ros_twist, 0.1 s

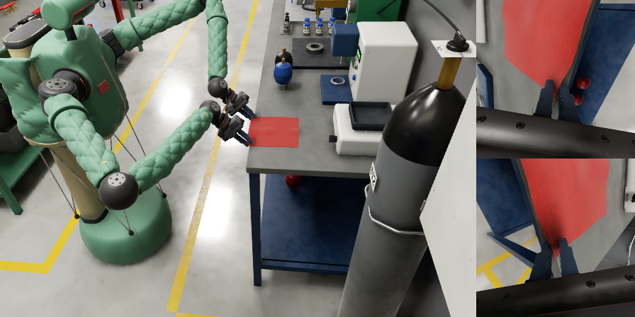R 794 -173 871, 71 0 -71, 71 0 71, 14. L 794 11 870, 71 0 -71, -71 0 -71, 10. Camera 953 -1377 1813, -13 75 -65, 99 13 -5

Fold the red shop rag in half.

right_twist: {linear: {x: 0.002, y: 0.006, z: 0.014}, angular: {x: -0.01, y: 0.04, z: 0.00}}
right_gripper: {position: 0.000}
left_twist: {linear: {x: -0.007, y: 0.002, z: 0.004}, angular: {x: -0.02, y: 0.02, z: 0.00}}
left_gripper: {position: 0.000}
